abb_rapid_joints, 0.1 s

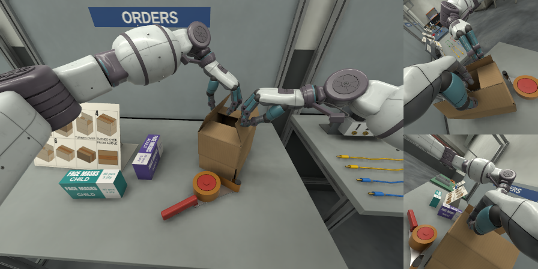R joints 103 68 -67 114 123 -40 -41, 676 -155 276, 17 46 -87, 30 82 49, 0, tips 19 58 151, 28 67 155, 6 60 153. L joints 122 20 -81 72 119 -79 -57, 782 -80 273, 0 1 -100, 31 95 1, 43, tips 19 -23 154, 30 -86 154, 6 -87 154. Torso joints 386. Base. Head 0 38. Camera 237 0 569, 79 0 -61, 0 -100 0
T_ROB_R: MoveAbsJ [102.7,67.5,-67.5,113.9,123.3,-40.1,-40.6], vmax, fine, tool0;
T_ROB_R: g_MoveTo 0.0;
T_ROB_R: Set_thumb [19.5,57.9,150.6];
T_ROB_R: Set_index [27.5,67.2,154.7];
T_ROB_R: Set_middle [6.1,59.7,152.7];
T_ROB_L: MoveAbsJ [122.2,20.2,-81.0,72.3,118.6,-78.7,-56.7], vmax, fine, tool0;
T_ROB_L: g_MoveTo 42.6;
T_ROB_L: Set_thumb [19.4,-23.5,153.9];
T_ROB_L: Set_index [29.6,-86.4,154.4];
T_ROB_L: Set_middle [6.1,-86.5,154.1];
Set_torso [386.3];
Set_base [0.0,0.0,0.0];
Set_head [-0.1,38.0];

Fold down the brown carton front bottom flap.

T_ROB_R: MoveAbsJ [102.7,67.5,-67.4,113.8,123.2,-40.3,-40.5], vmax, fine, tool0;
T_ROB_R: Set_thumb [25.0,79.7,140.5];
T_ROB_R: Set_index [29.0,47.2,146.0];
T_ROB_R: Set_middle [6.6,54.7,149.1];
T_ROB_L: MoveAbsJ [122.2,20.2,-80.9,72.3,118.6,-78.7,-56.7], vmax, fine, tool0;
T_ROB_L: g_MoveTo 19.6;
T_ROB_L: Set_thumb [27.6,-50.3,148.8];
T_ROB_L: Set_index [29.4,-86.7,154.7];
T_ROB_L: Set_middle [6.1,-86.7,154.2];
Set_base [-0.1,0.1,0.0];
Set_head [0.0,38.0];
